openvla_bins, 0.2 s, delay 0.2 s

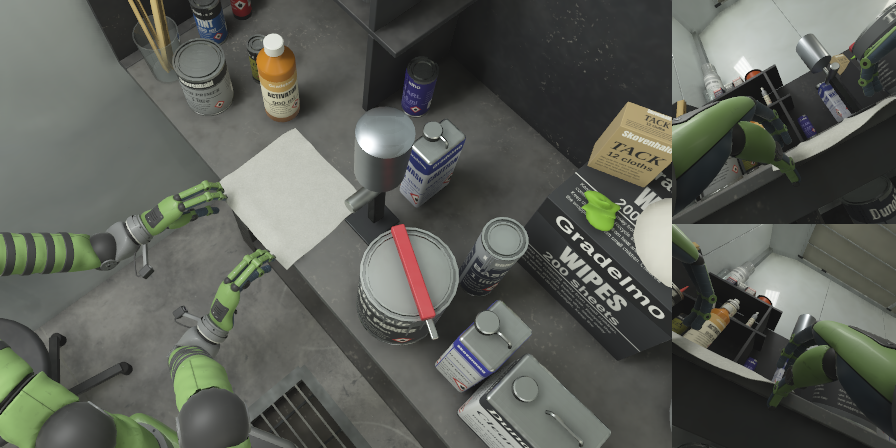R -146 83 1244, 66 -56 50, 17 -54 -83, 45, tips 15 11 146, 23 70 144, 6 71 144. L -259 -44 1297, 75 -23 62, -42 57 71, 44, tips 15 -11 147, 23 -70 144, 6 -71 144. Camera 1182, 0 -39 -92

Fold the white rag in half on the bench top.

136 121 132 128 128 128 96 128 128 128 128 128 128 128 128 128 138 120 132 128 128 128 95 128 128 128 128 128 128 128 128 128
